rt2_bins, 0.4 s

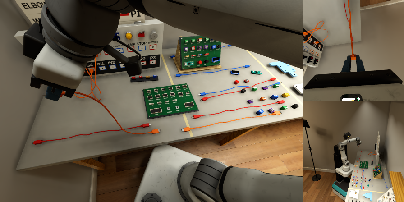R 67 406 310, -29 59 -75, -90 -44 0, 15. Base. Head 21 56. Camera -10 175 498, 52 20 -83, 36 -93 0

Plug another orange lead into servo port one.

0 155 80 179 132 131 120 255 128 128 128 128 128
